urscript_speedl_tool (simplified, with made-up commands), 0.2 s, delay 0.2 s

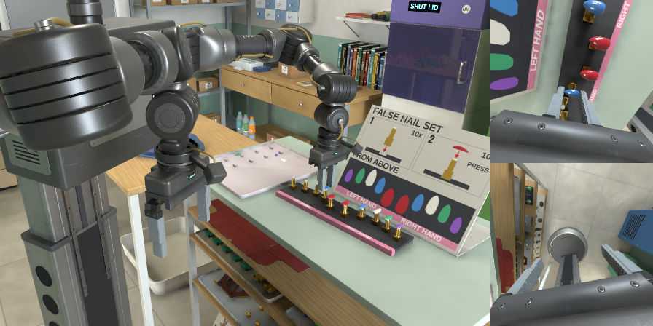R -106 392 612, 0 100 0, -49 0 -87, 110. L 234 567 1128, 0 100 0, -78 0 -63, 28. Base. Camera 1489, 0 40 92, 100 1 0

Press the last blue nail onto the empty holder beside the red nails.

right: speedl(in_tool([0.000, 0.000, 0.000, 0.00, 0.00, 0.00]), a=5)
right: rq_move(0)
left: speedl(in_tool([0.000, 0.000, 0.000, 0.00, 0.00, 0.00]), a=5)
left: rq_move(155)
set_base([0.000, 0.000, 0.00])
